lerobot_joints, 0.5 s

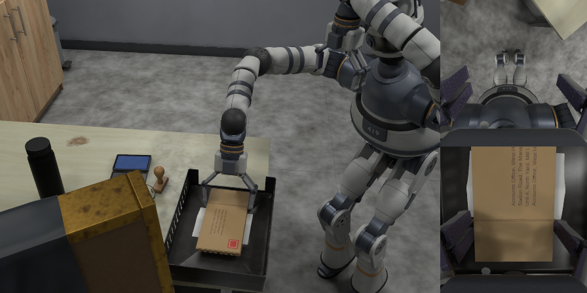R joints 131 19 66 65 -69 -57 -1, 611 -78 31, 28 25 -93, 67 -75 0, 113. L joints 165 4 100 76 -43 -110 85, 280 -29 330, 0 0 -100, 0 -100 0, 120. Torso joints 351. Camera 1213 643 962, -49 -62 -61, -78 62 0
{"right_j1.pos": 130.8, "right_j2.pos": 19.1, "right_j3.pos": 66.2, "right_j4.pos": 65.0, "right_j5.pos": -68.7, "right_j6.pos": -57.4, "right_j7.pos": -0.7, "right_grip.pos": 94, "left_j1.pos": 164.9, "left_j2.pos": 4.3, "left_j3.pos": 100.3, "left_j4.pos": 76.2, "left_j5.pos": -43.1, "left_j6.pos": -110.2, "left_j7.pos": 85.5, "left_grip.pos": 100, "t1.pos": 350.7}

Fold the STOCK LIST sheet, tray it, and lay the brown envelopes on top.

{"right_j1.pos": 129.6, "right_j2.pos": 19.5, "right_j3.pos": 66.7, "right_j4.pos": 65.4, "right_j5.pos": -70.2, "right_j6.pos": -56.6, "right_j7.pos": -0.2, "right_grip.pos": 83, "left_j1.pos": 165.1, "left_j2.pos": 4.2, "left_j3.pos": 100.3, "left_j4.pos": 76.0, "left_j5.pos": -43.0, "left_j6.pos": -110.4, "left_j7.pos": 85.4, "left_grip.pos": 100, "t1.pos": 349.8}
